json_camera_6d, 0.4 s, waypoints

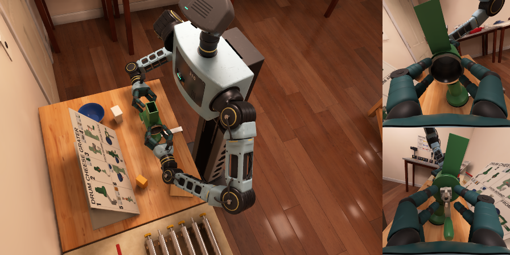R -200 -93 1398, 35 82 -46, -88 13 -46, 28, tips 19 -22 131, 19 22 131, -19 23 131, -19 -22 131. L -152 15 1338, -37 -81 46, 86 -11 49, 50, tips 19 33 130, 19 -33 130, -19 -32 130, -19 33 130. Base. Camera 1301, 8 -52 -85
{"right": {"position": [-0.200, -0.093, 1.398], "rotation": [0.313, -0.563, -0.765, -0.881, 0.129, -0.455], "gripper": 0.028, "thumb": [0.019, -0.022, 0.131], "index": [0.019, 0.022, 0.131], "middle": [-0.019, 0.023, 0.131], "ring": [-0.019, -0.022, 0.131]}, "left": {"position": [-0.152, 0.015, 1.338], "rotation": [0.345, -0.574, -0.743, 0.865, -0.114, 0.489], "gripper": 0.050, "thumb": [0.019, 0.033, 0.130], "index": [0.019, -0.033, 0.130], "middle": [-0.019, -0.032, 0.130], "ring": [-0.019, 0.033, 0.130]}, "base": [0.000, 0.000, 0.000]}

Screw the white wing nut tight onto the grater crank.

{"right": {"position": [-0.200, -0.093, 1.398], "rotation": [0.313, -0.563, -0.765, -0.881, 0.129, -0.455], "gripper": 0.015, "thumb": [0.019, -0.016, 0.131], "index": [0.019, 0.014, 0.131], "middle": [-0.019, 0.018, 0.131], "ring": [-0.019, -0.014, 0.131]}, "left": {"position": [-0.153, 0.014, 1.339], "rotation": [0.344, -0.575, -0.743, 0.865, -0.114, 0.489], "gripper": 0.035, "thumb": [0.019, 0.013, 0.125], "index": [0.027, -0.001, 0.119], "middle": [-0.011, 0.000, 0.119], "ring": [-0.011, 0.000, 0.118]}, "base": [0.000, 0.000, 0.000]}
